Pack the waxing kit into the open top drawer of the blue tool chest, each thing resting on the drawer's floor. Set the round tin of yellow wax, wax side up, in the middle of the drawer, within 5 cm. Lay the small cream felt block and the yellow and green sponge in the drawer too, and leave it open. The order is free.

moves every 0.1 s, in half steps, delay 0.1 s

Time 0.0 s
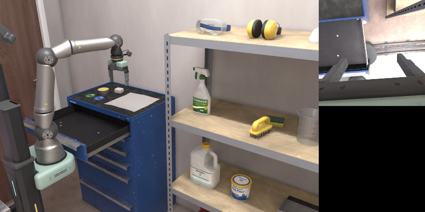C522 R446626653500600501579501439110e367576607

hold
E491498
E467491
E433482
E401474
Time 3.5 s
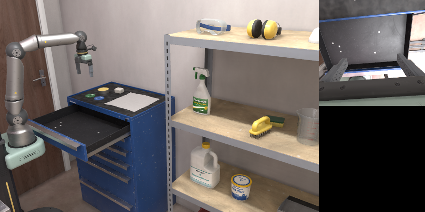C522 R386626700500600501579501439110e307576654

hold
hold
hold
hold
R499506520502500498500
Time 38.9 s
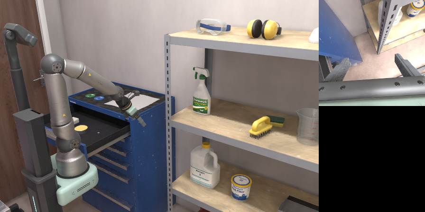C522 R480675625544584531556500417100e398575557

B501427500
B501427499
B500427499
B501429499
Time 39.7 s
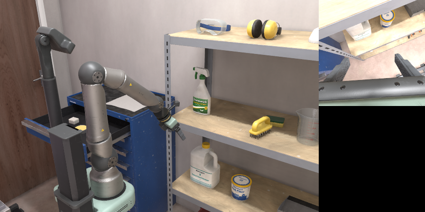C522 R530675585544584531556500417100e448575518

B501438499
B501440500
B501443500
B500446499
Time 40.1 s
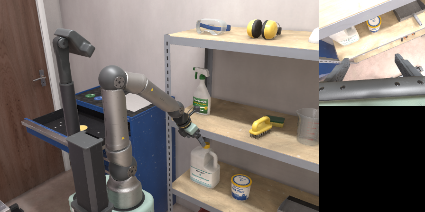C522 R552675568545584530556500417100e469575501

B501449499
B501453500
B500457500
B501460500
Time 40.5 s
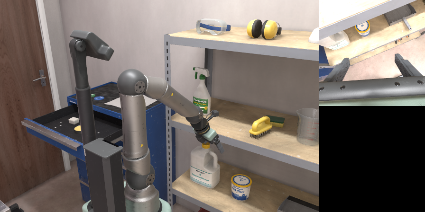C522 R569675554544584530556500417100e485575488

B501464499
B500468499
B501472500
B501476500
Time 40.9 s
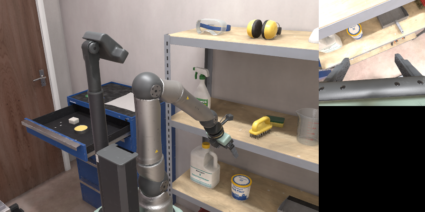C522 R581675545545584530556500417100e497575479

B500481500
B500486500
B500490500
B500494500
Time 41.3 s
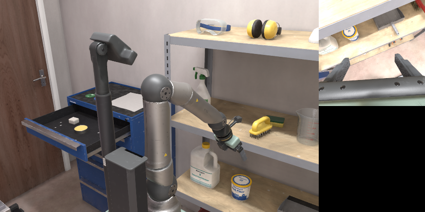C522 R588675540545584530556500417100e502575475

hold
hold
hold
R500494500e500494500
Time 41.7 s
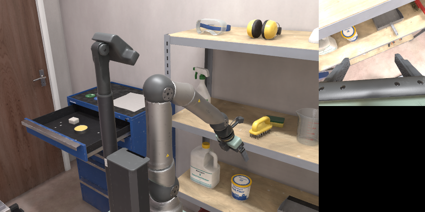C522 R588675539545584530556500417100e503575475

R500480500e500480500
R500464500e499466499
R500452500e497460497
R500450500e496458496
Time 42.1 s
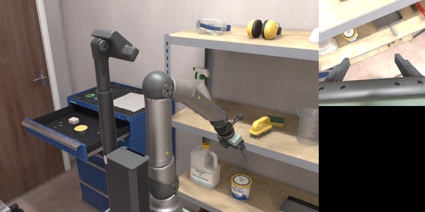C522 R588669539545584530556500417100e502568474

R500454500e499458499
R500456500e500458500
R500458500e500458500
R500460500e501460501
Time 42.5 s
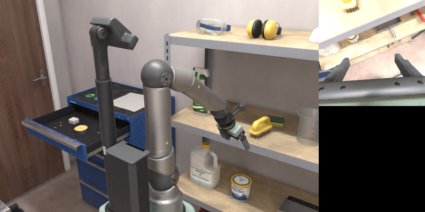C522 R588659539545584530556500417100e502559474

R500466500e503460503
R500478500e507464507
hold
hold
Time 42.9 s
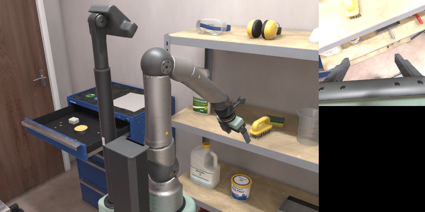C522 R588653539545584530556500417100e502553474

hold
hold
hold
R508498514500504500496
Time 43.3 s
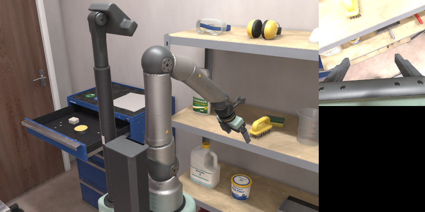C522 R588653539545584530556500417100e503552474

R515496530500510497500
R523492550501514496496
R530488560501518496500
R534490564501520496496
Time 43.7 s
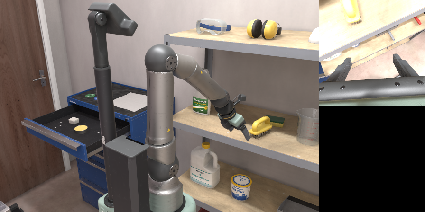C522 R592652546548583528550500413092e506552480

R533492566501520496500
R531492564501520496496
R533490566502520493500
R533490566502520493500
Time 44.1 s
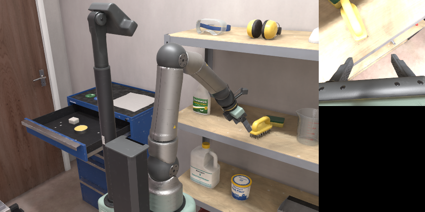C522 R600649561555581519534499406084e517554494

R533488566501520496500
R533490566501520496500
R533492563501520496500
R532492561503520494500
